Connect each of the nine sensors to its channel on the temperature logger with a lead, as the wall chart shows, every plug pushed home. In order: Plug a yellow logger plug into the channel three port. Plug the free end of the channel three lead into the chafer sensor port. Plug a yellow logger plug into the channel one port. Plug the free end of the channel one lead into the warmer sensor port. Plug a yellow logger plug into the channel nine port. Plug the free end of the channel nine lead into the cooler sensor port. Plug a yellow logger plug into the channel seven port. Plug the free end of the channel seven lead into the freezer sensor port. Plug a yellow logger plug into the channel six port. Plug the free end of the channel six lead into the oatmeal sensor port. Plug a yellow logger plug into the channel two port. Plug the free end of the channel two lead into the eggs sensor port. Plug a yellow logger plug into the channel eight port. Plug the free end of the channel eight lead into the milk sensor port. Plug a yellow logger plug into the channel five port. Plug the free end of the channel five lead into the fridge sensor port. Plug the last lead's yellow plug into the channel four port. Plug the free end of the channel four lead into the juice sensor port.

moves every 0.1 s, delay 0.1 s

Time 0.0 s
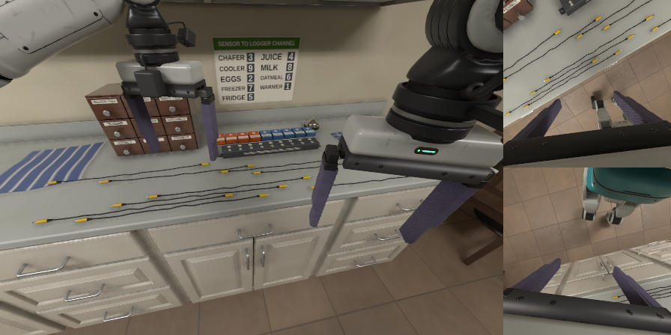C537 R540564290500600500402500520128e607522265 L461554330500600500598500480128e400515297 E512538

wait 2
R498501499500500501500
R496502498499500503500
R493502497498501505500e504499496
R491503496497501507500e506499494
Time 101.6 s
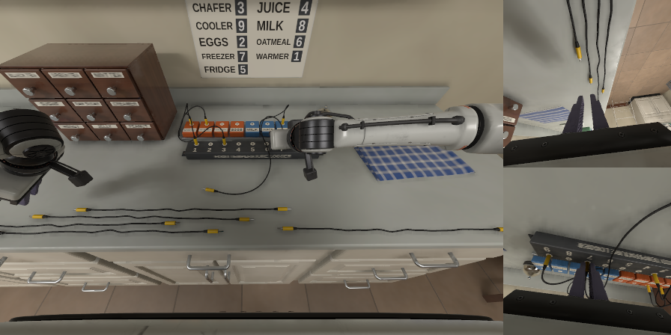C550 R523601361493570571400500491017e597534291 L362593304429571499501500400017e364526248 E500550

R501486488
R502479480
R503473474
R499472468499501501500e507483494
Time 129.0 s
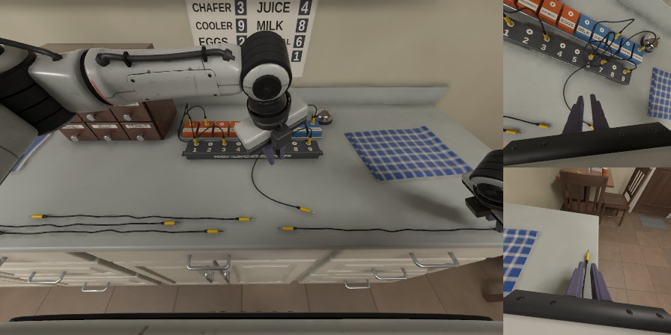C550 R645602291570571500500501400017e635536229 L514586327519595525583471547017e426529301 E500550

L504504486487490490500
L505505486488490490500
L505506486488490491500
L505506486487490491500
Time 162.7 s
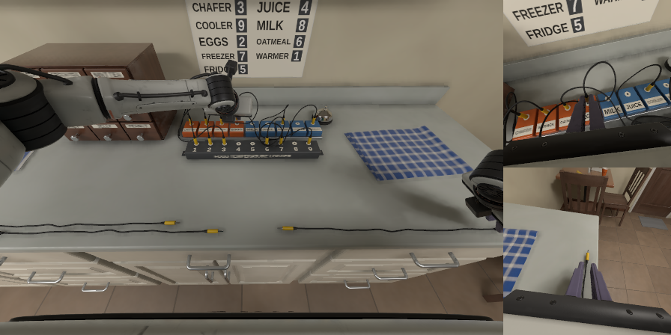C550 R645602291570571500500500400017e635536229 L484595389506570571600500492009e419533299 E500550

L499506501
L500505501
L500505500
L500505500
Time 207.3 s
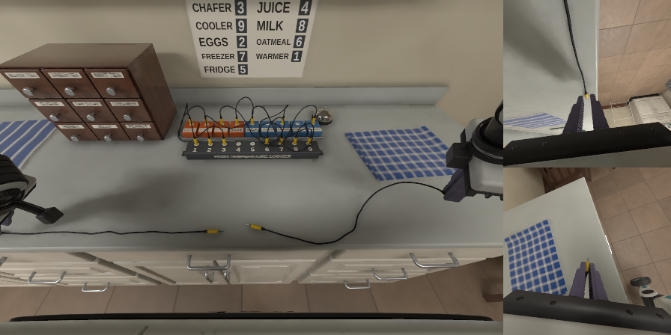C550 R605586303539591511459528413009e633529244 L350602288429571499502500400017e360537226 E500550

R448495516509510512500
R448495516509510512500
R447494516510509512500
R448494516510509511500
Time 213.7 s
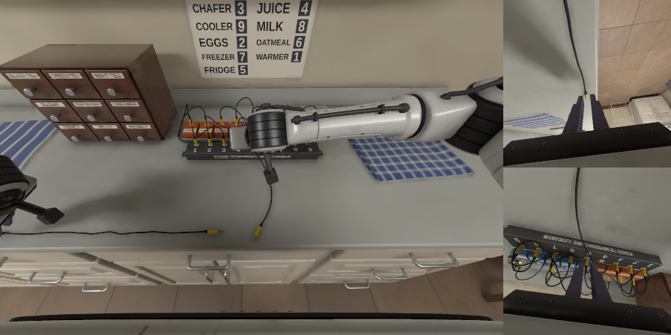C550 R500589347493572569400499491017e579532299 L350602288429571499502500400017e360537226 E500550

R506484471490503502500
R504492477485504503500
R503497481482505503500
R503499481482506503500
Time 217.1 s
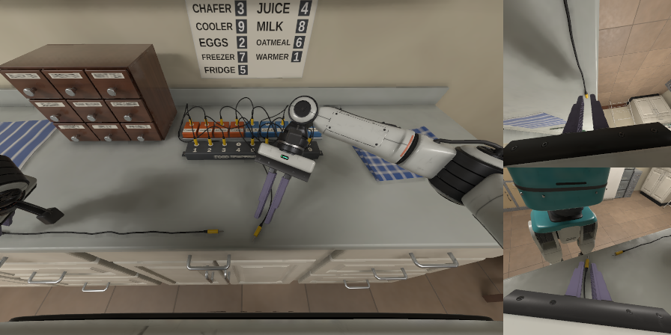C550 R503606292467571438412501548017e588559291 L350602288429571499502500400017e360537226 E500550

R496514495
R499508499
R500503500
hold
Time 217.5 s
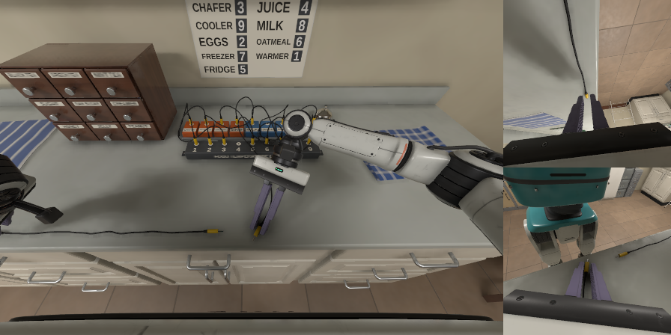C550 R501610289467571438412500548017e588559291 L350601288429571499502500400017e360537226 E500550

R500502500500500500483
hold
hold
hold
hold
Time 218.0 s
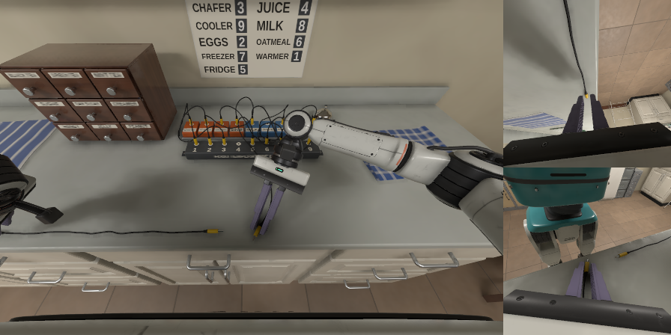C550 R501610289466571438412500548009e588559291 L350602288429571499502500400017e360537226 E500550

hold
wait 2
R500492497502499499500
R501480494504499499500
R502469495507498499500
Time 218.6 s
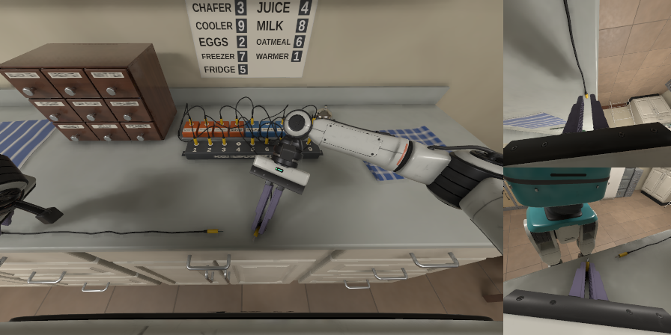C550 R501606288468573440412500547009e589557291 L350602288429571499502500400017e360537226 E500550

R503463498510496498500
R506460508514495497500
R510460520516495497500
R515466530516495496500
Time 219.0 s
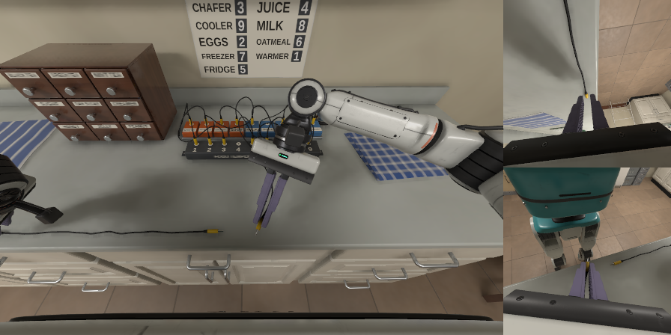C550 R504591290473583452409495541009e590545294 L350602288429571499502500400017e360537226 E500550

R518473536517495496500
R519479540518495496500
R519484542518495496500e503477499
R520485542518495496500e504479498
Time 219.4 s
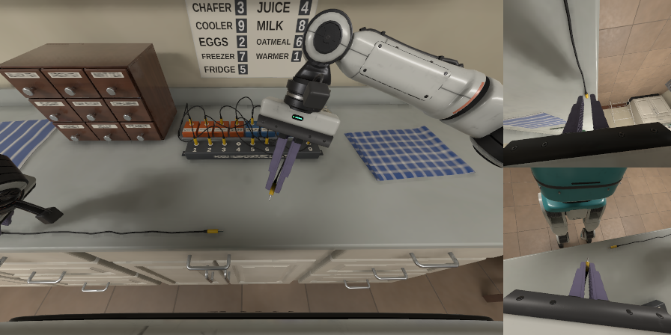C550 R512579309482595476406490531009e591534294 L350601288429571499502500400017e360537226 E500550

R520485543518494496500e505483497
R519486542518494497500e504485497
R519487542518495496500
R519489543518495496500
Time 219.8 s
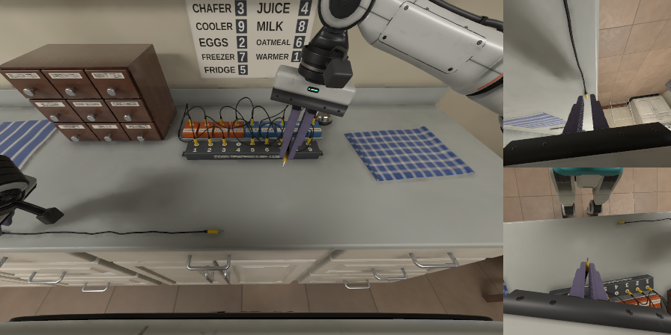C550 R520574325487599498403488521009e593527293 L350601288429571499502500400017e360537226 E500550

R517492544518495497500
R516494544518495497500
R515494544518495496500
R514495544518495496500
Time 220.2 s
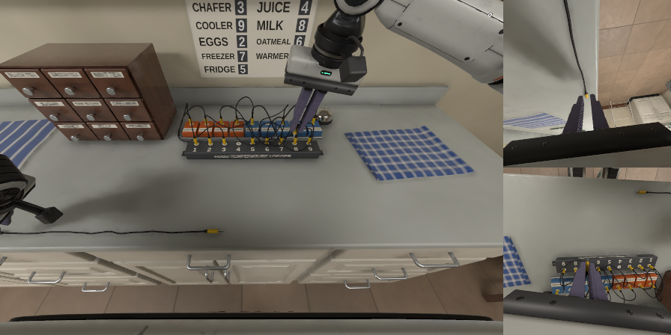C550 R528570345492597524401489510009e595526291 L350601288429571499501500400017e360537226 E500550

R513497545519495497500e509501495
R514500545519495497500e508503496
R514501545519495497500e508506496
R514502545518495497500
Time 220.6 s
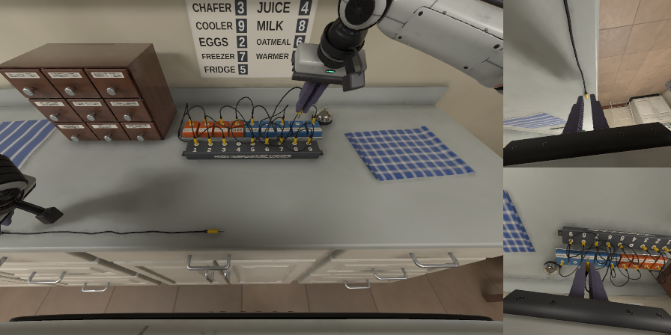C550 R535569367494585552400494499009e599528290 L350602288429571499502500400017e360537226 E500550

R514504544518495497500
R513515540516496497500
R511527535513497498500
R508535525507498499500
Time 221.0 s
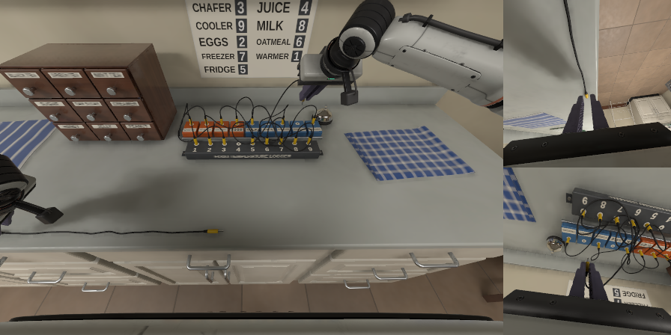C550 R540574383494573568400499492009e601535289 L350602288429571499502500400017e360537226 E500550

R505539515
R502536508e498515500
R500530503e498512500
R500523500e500508499
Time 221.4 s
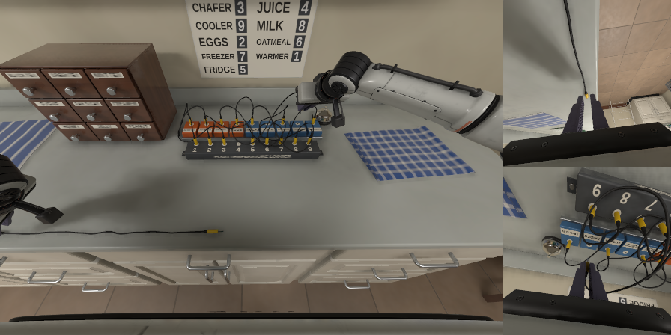C550 R542591390494571571400500491009e600542289 L350602288429571499502500400017e360537226 E500550

R500516499
R500509500
R500505500
hold
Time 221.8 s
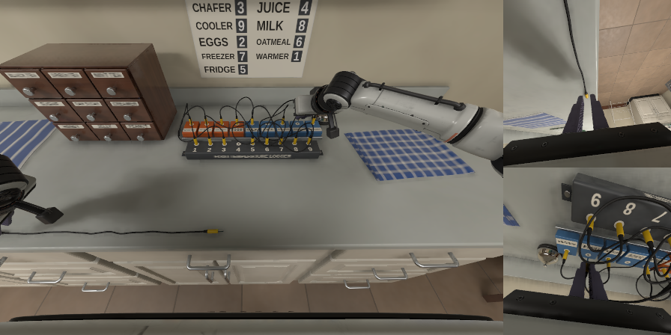C550 R542595390494571571400500491009e600544289 L350602288429571499502500400017e360537226 E500550

R500501500
hold
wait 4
R500501500
R501503501
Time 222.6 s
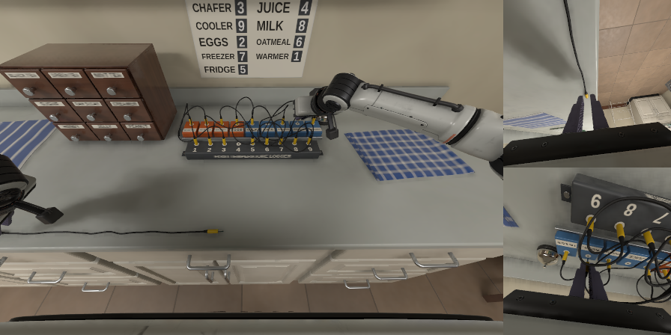C550 R542596390494571571400500491009e600544289 L350602288429571499502500400017e360537226 E500550

R501504501
R500504500
R499505500
R499505500
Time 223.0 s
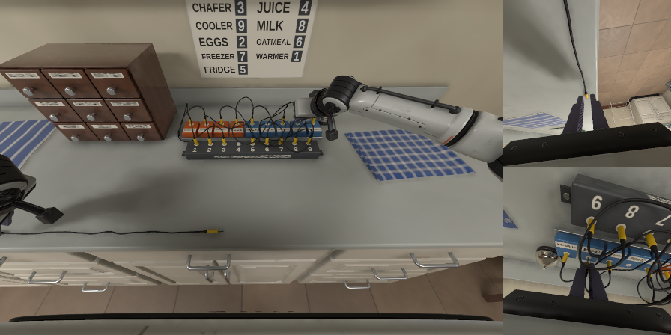C550 R542598390494571571400500491009e599545289 L350602288429571499502500400017e360537226 E500550

R500503500
hold
hold
R500506500500500500500
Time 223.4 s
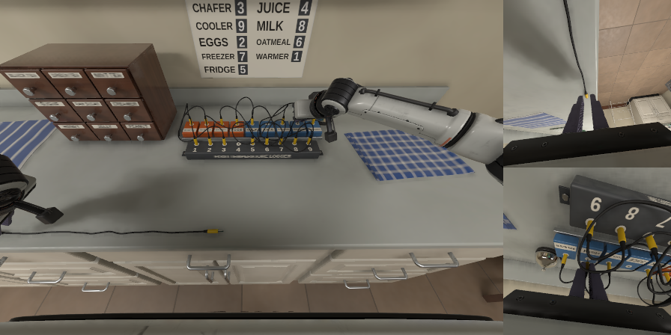C550 R542598390494570571400500491009e599545289 L350602288429571499502500400017e360537226 E500550

R500510499
R500513499
R500515499
hold
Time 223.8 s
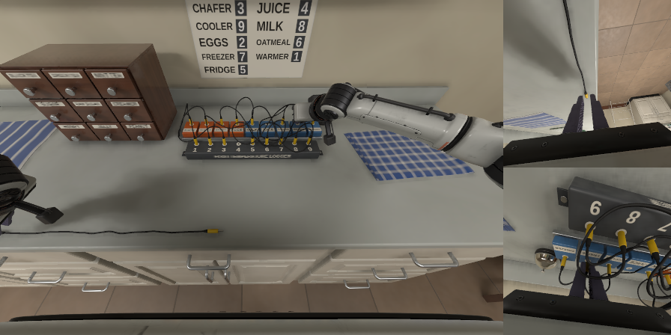C550 R542601390494569572400500491009e600547289 L350602288429571499502500400017e360537226 E500550

hold
R500510499
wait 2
R500506498498500500514
R500503498498500500508
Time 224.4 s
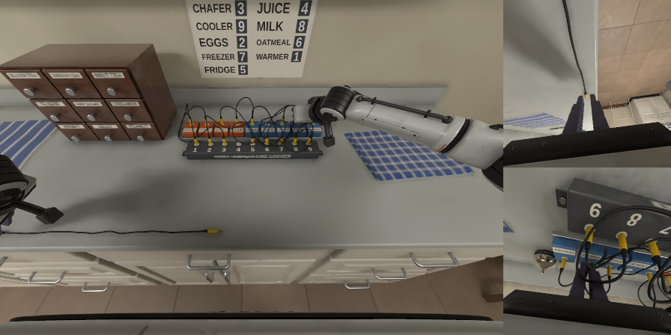C550 R542601390494569572400500491009e600547289 L350602288429571499502500400017e360537226 E500550

R500502498
R500499499
R500492495
R501487488
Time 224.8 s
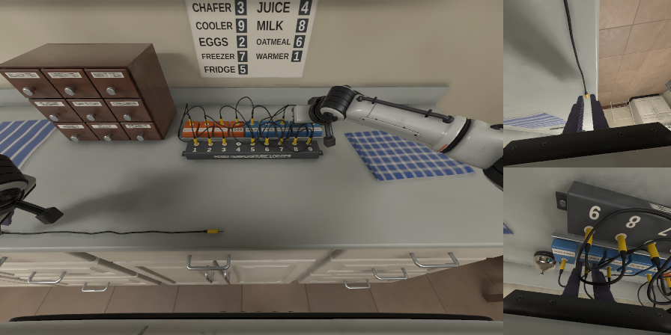C550 R542600388494570571400500491017e600546288 L350602288429571499502500400017e360537226 E500550

R502481481
R503476475e515486491
R503471470
R504468466
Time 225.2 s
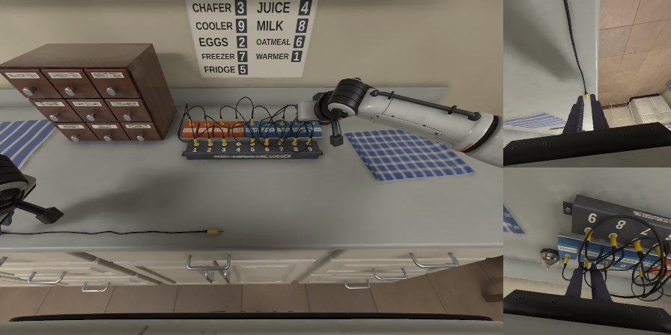C550 R543592380494570571400500491017e607542284 L350602288429571499502500400017e360537226 E500550

R506466464499501500500
R508467463498503500500 L499500500
R517472464498504500500 L493502500
R528478467498503500500 L485505501
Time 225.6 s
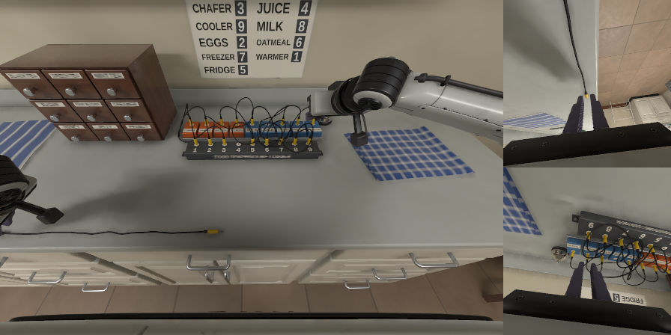C550 R547576362496571571400500494017e615536277 L349602288429571499502499400017e360538225 E500550

R538486469498503500500e527490466 L480507501501501500500e500503495
R544493472498504500500 L478508501501502500500
R546496474498504500500 L481510501
R545498475498504500500 L486512501
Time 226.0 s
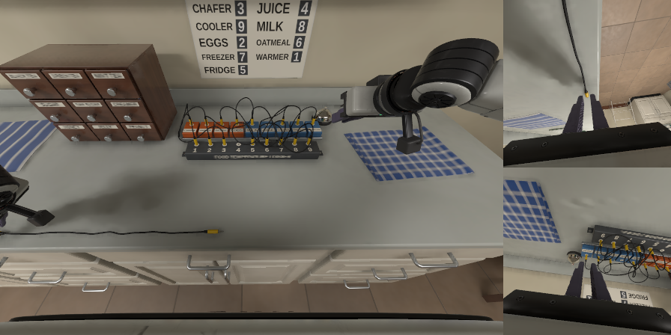C550 R565572349499572569400499499017e627534260 L340606288429571500500500400017e360539221 E500550

R545499476498504500500 L492512501
R544498476498504500500 L497510501500501500483
R544497475498504500500 L499506500
R544497475498504499500 L500502500500500500500
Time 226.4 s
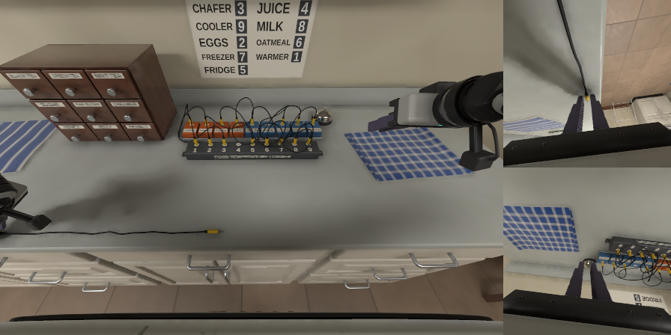C550 R582571339502574568400499505017e634534239 L337610289429571500499500400017e360539222 E500550

R545496477498504499500
R546496477498503500500
R546497477499503500500e501503456
R544498478499504500500e497504461
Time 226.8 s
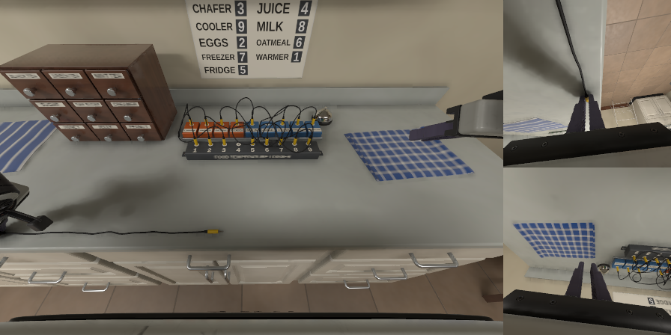C550 R605569328507575566401500510017e635533218 L337610289429571500500500400008e360538222 E500550

R540500481499504500500e496503468
R536504484498503500500e496502474
R528511489498503500500e497501481
R520515494e498500488
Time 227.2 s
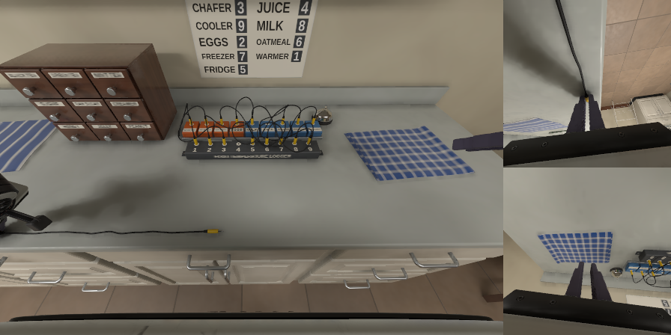C550 R619570321509576564401500514017e633534206 L338610289429571500500500400008e360539222 E500550

R512516498e499500494
R505514501500501499500
R501508502
R500503501
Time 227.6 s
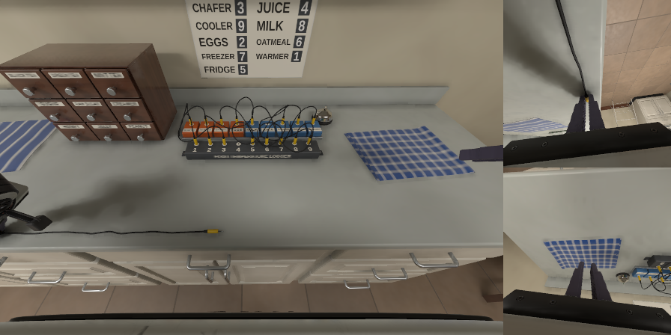C550 R624576320511577563401500516017e633534205 L338610289429571500500500400008e360539222 E500550

hold
hold
hold
L500491497501499499500
L502480495502498498500e500501486
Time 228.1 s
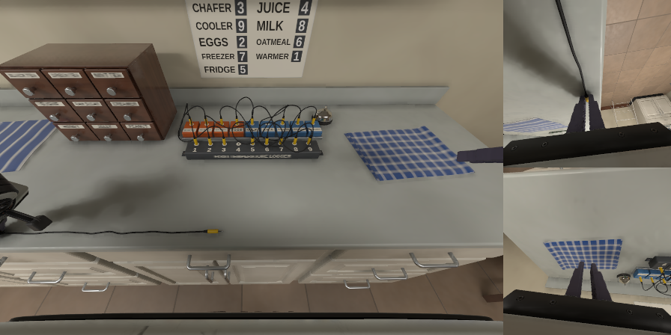C550 R624576320511577563401500516017e633534205 L338608288430571500500501400008e360539220 E500550

L509470494504496496500e501501485
L517466497506494494500
L529468503508492491500
L540474508509490490500
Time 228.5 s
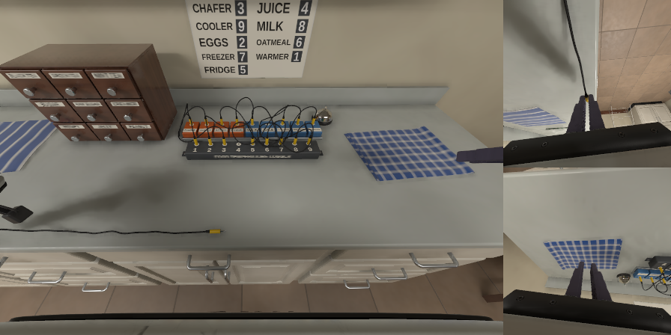C550 R624577320511576564401500516017e633534205 L343597287435576502507508401008e360540216 E500550

L547481514509490490500
L551487518509490489500
L553491518509489488500
L553493518510489488500
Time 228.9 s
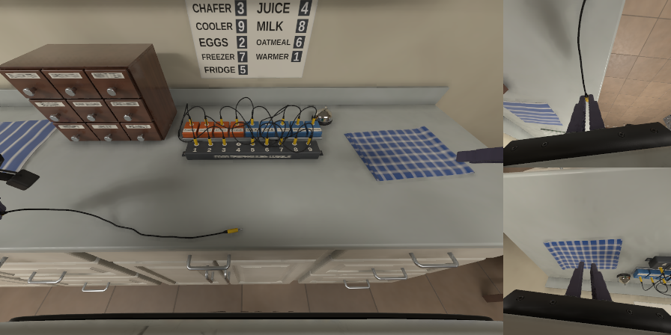C550 R624577320511577563401500516017e633534205 L364589293448585505524520405008e360535228 E500550

L553495519510490488500
L553496520510490488500
L554495520511490488500
L556494519511490488500e508483528
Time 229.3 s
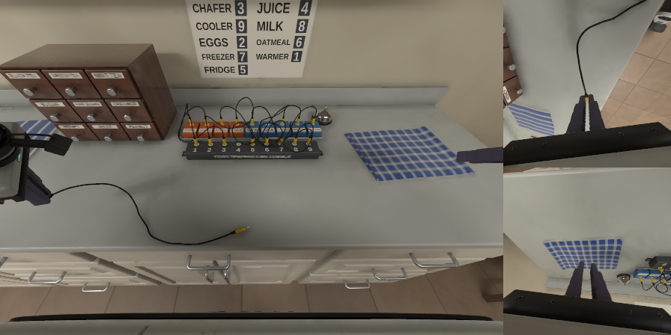C550 R624577320511577563401500516017e633534205 L390586302463592513544529415008e362529241 E500550

L555495518510489488500
L554495519510489488500
L554496520511490488500
L554495521511490487500
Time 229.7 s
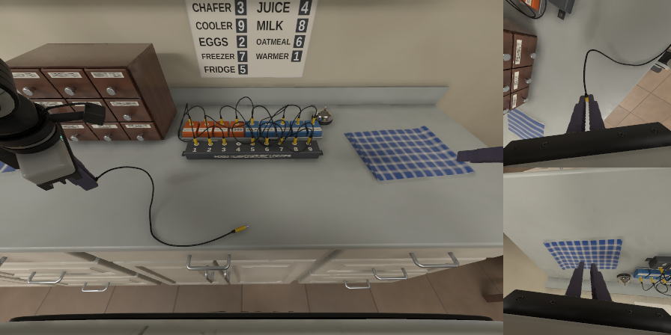C550 R624576320511577563401500516017e633534205 L411583309475594521560532427008e367522254 E500550

L554495521511490487500e516489528
L554495520511490488500e519487529
L554495519511490488500e521489529
L553494518511490487500e522491527
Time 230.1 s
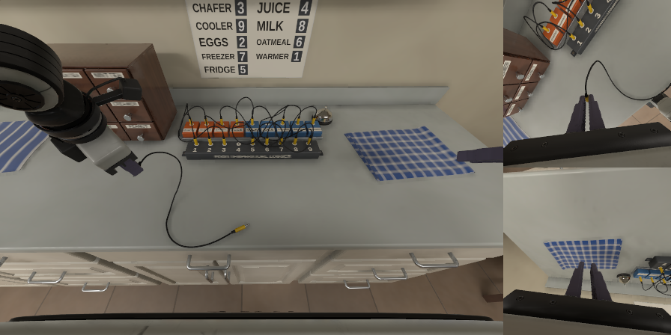C550 R624576320511576563401500516017e633534205 L434581318487593534576531443008e375517267 E500550

L553495517511490487500
L553495517511490488500
L553496518511490488500
L553496519511490488500
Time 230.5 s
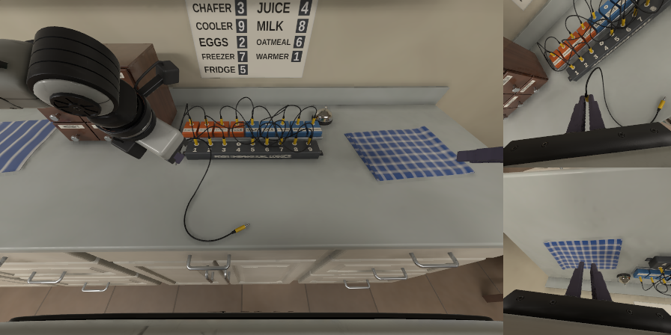C550 R624576320511577563401500516017e633534205 L460578326498587549590523463008e388514281 E500550

L552496520511490488500e538497527
L549496523511490488500
L542497531511490488500
L533499540511490488500
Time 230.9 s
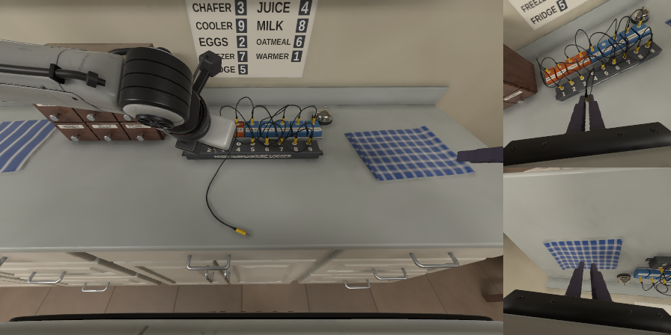C550 R624576320511577563401500516017e633534205 L482577337503578562598511481008e405515292 E500550

L518502547510491490500
L505506550508493492500e507513506
L499517542505497495500
L498527530
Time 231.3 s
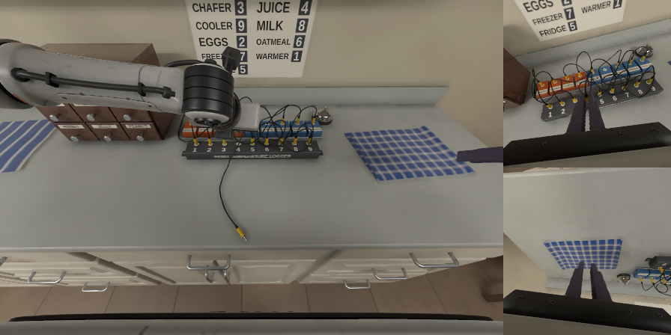C550 R624576320511576564401500516017e633534205 L487579355505571570600501492008e410521295 E500550

L499530517
L499527508
L498522503
L499516500e501507501
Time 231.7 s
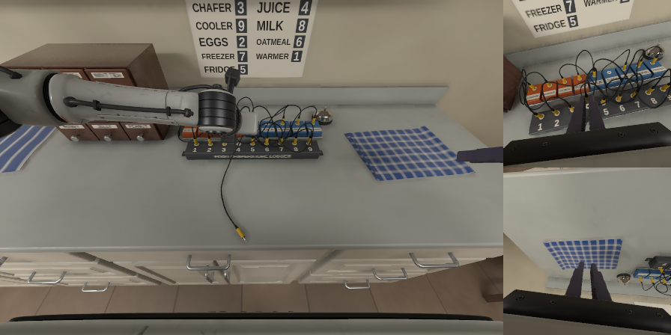C550 R624576320511577563401500516017e633534205 L487591361506570571600500492008e411529297 E500550

L499510499e500502500
L499505500
L499502500
L499501501
